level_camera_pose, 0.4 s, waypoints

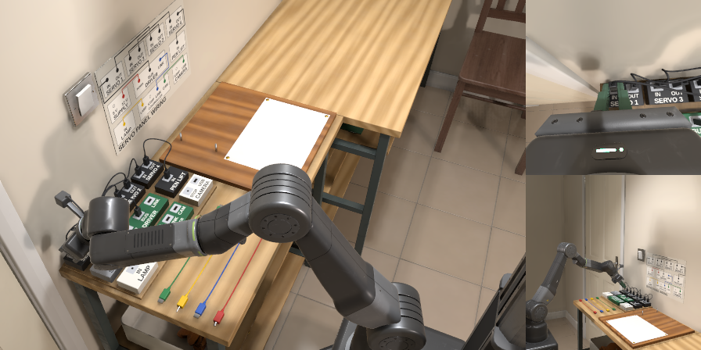R -422 974 705, -58 77 26, 40 -2 92, 14. Base. Camera 1045, 0 72 69, 100 -1 0
R394744426442577526540498592014 B500500500

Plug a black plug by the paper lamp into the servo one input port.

R395746426442577526540498592000
